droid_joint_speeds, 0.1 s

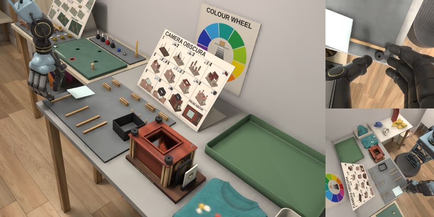R joints -57 42 -33 124 51 28 151, 516 259 65, 0 0 -100, -97 -23 0, 32, tips 0 -29 176, 30 26 178, 0 26 178, -30 26 178. Torso joints 529. Camera 55 -749 768, 62 52 -59, 69 -72 10

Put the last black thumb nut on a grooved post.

[0.06, 0.10, 0.09, -0.05, 0.08, -0.06, -0.04, 0.78, 0.000, -0.023, 0.001, 0.000, 0.016, -0.001, 0.000, 0.021, -0.001, 0.000, 0.018, -0.003, -0.001]
